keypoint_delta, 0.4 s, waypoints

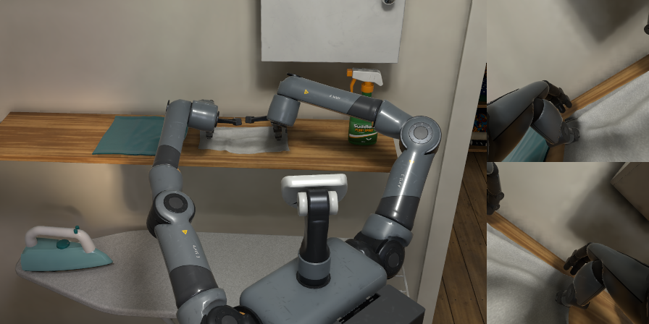R 84 871 1534, 3 93 36, 10 -37 93, 44, tips 17 16 124, 26 77 125, 6 77 124, -15 77 121. L -123 872 1549, -5 91 42, 11 42 -90, 42, tips 17 -19 123, 26 -77 124, 6 -77 124, -15 -77 121. Camera 2200, -1 54 84, 100 2 0

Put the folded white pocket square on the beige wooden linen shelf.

R500475500500502496501498504t500500499i500501500m500500500r500500500 L500480501501501494500499502t500504501i500500500m500499501r500500500
